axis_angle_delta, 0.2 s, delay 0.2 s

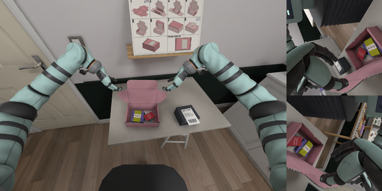R 507 -127 1057, 46 50 -74, -85 48 -20, 44, tips 13 11 105, 18 68 105, 3 68 105. L 509 137 1055, 45 -51 -74, 86 47 19, 44, tips 13 -11 104, 18 -68 105, 4 -68 105. Base. Head 0 42. Camera 130 0 1392, 67 0 -74, 0 -100 0

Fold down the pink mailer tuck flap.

right position: 1.7 1.1 0.2; rotation: -0.09 -0.43 0.90 16.0; gripper: 4.4; thumb: 0.0 0.0 0.0; index: 0.0 0.0 0.0; middle: 0.0 0.0 0.0
left position: 1.7 -1.1 0.3; rotation: 0.08 -0.41 -0.91 16.6; gripper: 4.4; thumb: 0.0 0.0 0.0; index: 0.0 0.0 0.0; middle: 0.0 0.0 0.0
head: 0.0 0.1
